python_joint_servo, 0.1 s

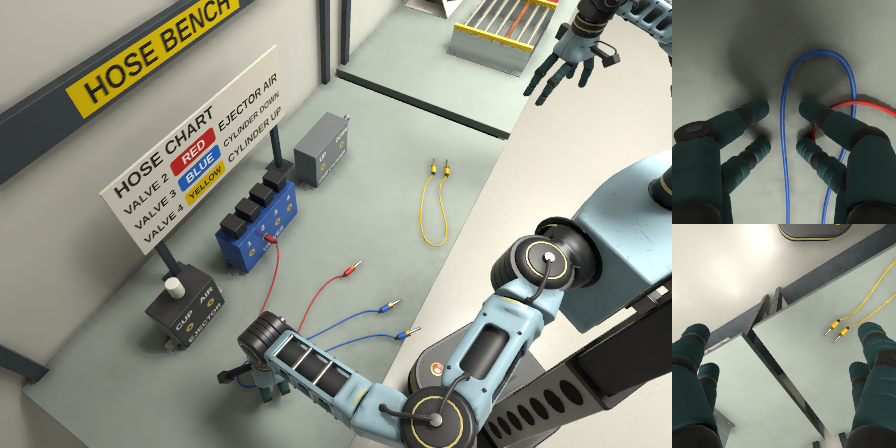R joints 102 46 -69 107 -71 115 157, 404 -177 315, 0 0 -100, 0 100 0, 112, tips 19 -66 131, 19 66 131, -19 66 131, -19 -66 131. L joints 96 120 -111 94 -99 71 -27, 218 655 17, 1 10 -100, 100 -7 0, 22, tips 19 19 131, 19 -19 131, -19 -19 131, -19 19 131. Torso joints 705. Base. Camera -45 647 913, 49 -28 -82, -48 -87 1
right.servo_j([1.788, 0.810, -1.209, 1.874, -1.246, 2.010, 2.736])
right.gripper.move(0.112)
right.move_thumb(0.019, -0.066, 0.131)
right.move_index(0.019, 0.066, 0.131)
right.move_middle(-0.019, 0.066, 0.131)
right.move_ring(-0.019, -0.066, 0.131)
left.servo_j([1.677, 2.086, -1.945, 1.644, -1.736, 1.242, -0.470])
left.gripper.move(0.022)
left.move_thumb(0.019, 0.019, 0.131)
left.move_index(0.019, -0.019, 0.131)
left.move_middle(-0.019, -0.019, 0.131)
left.move_ring(-0.019, 0.019, 0.131)
torso.move(0.705)
base.move(0.000, 0.000, 0.000)

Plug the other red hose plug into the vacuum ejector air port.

right.servo_j([1.789, 0.808, -1.209, 1.871, -1.245, 2.011, 2.736])
left.servo_j([1.676, 2.085, -1.952, 1.643, -1.738, 1.237, -0.468])
left.gripper.move(0.012)
left.move_thumb(0.019, 0.013, 0.131)
left.move_index(0.019, -0.014, 0.131)
left.move_middle(-0.019, -0.015, 0.132)
left.move_ring(-0.019, 0.014, 0.131)
